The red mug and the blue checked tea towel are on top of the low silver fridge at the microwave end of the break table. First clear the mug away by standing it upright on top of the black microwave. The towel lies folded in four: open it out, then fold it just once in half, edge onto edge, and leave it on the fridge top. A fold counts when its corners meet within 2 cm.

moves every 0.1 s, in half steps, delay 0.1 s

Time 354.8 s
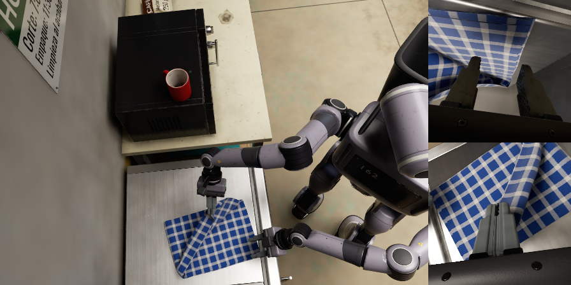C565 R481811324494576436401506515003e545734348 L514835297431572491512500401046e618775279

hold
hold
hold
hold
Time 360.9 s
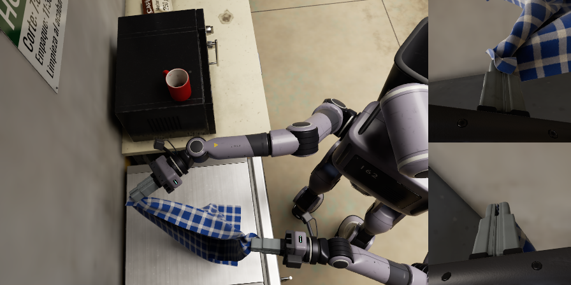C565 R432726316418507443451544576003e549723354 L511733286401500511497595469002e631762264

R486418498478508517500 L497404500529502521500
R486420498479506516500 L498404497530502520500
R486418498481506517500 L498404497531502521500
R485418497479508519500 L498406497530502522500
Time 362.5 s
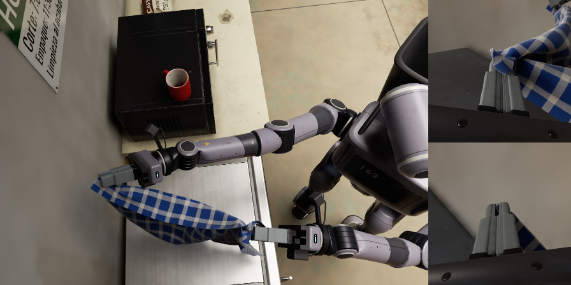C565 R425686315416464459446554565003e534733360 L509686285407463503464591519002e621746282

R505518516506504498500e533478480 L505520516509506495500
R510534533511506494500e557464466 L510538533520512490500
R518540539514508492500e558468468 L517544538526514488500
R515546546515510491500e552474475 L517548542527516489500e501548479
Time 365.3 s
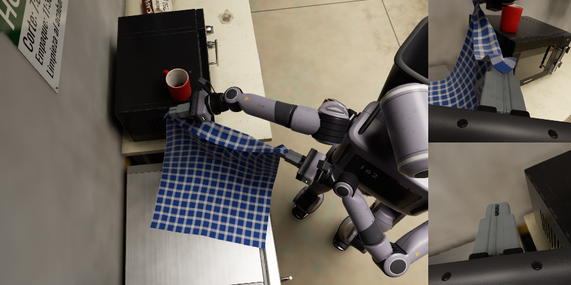C565 R452747391406534500506516598003e566712357 L537754360417507556556500583002e620790281

R500498500500500500500
hold
hold
hold
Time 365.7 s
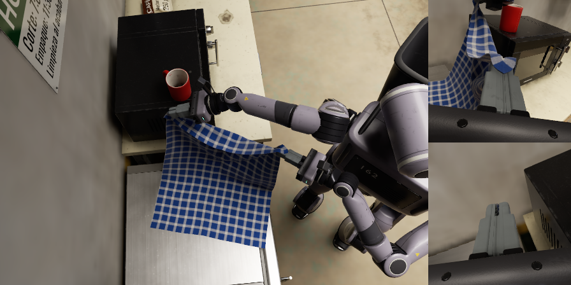C565 R452747391406534500506516598003e566711357 L537754360417507556556500583002e620790281

hold
hold
hold
hold
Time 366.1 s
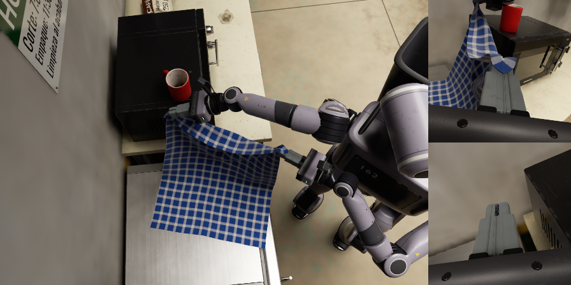C565 R452747391406534500506516598003e566711357 L537754360417507556556500583002e620789281

hold
hold
hold
hold
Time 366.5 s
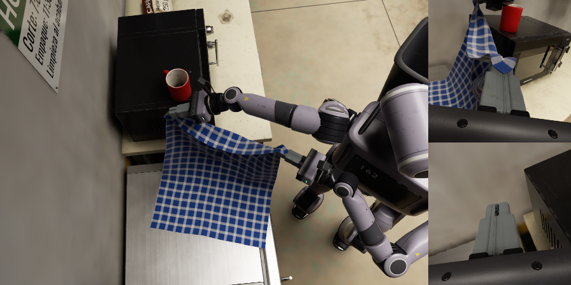C565 R452747391406534500506516598003e566711357 L537754360417507556556500583002e620789281

hold
hold
hold
hold
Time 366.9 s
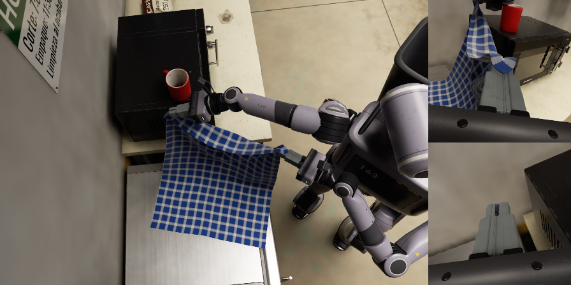C565 R452747391406534500506516598003e566711357 L537754360417507556556500583002e620789281

hold
hold
hold
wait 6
Le501492494
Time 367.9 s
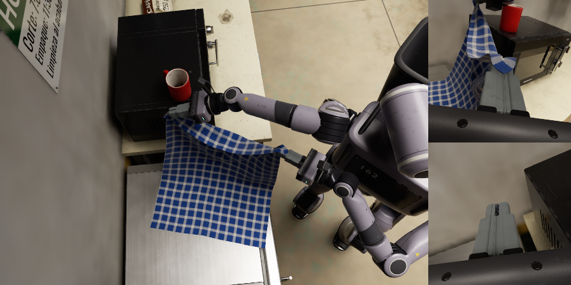C565 R452747391406534500506516598003e566711357 L537754360417507556556500583002e620789281

L498500501e502472483
Le504460476
Le506452475
R500502500 Le507452477
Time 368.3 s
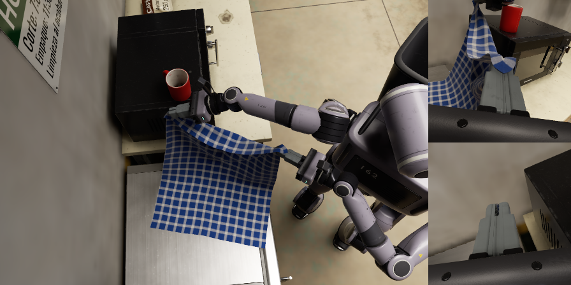C565 R452747391406534500506516598003e566712357 L537754360417507556556500583002e620785278

R486532495506496495500 L495526516498500497500e501468492
R468568492514492489500 L487560535495500491500e489500516
R459590489515492486500 L479580544494498489500e481524535
R459592486515492486500 L480582543494498489500e483530536
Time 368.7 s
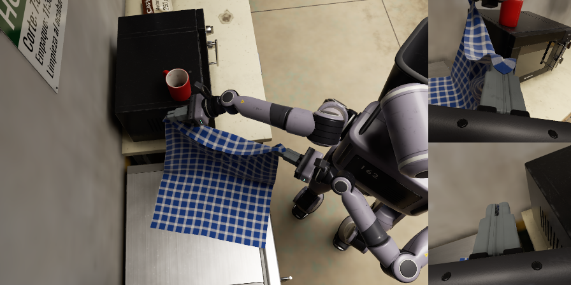C565 R449754390407538499504511599003e561714356 L535760364417510555556500583002e620779277

R465584474513492487500 L486578521494496489500
R469582460510490490500 L486578495494494489500
R474578447504490492500e467542480 L486576468494488489500
R478574439497490492500e473538485 L487572447493484488500
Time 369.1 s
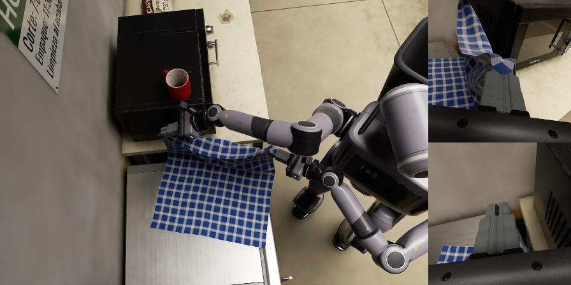C565 R441773384412547497497502600003e549724353 L532778368417519552553500585002e618786282

R481568433494490495500e478540484 L491568436493484488500
R483566432494490495500e479542483 L490566432496482488500
R483566429494490495500e481542485 L488566429497482490500e525536483
R483568429494488495500e479544486 L489566427494482489500
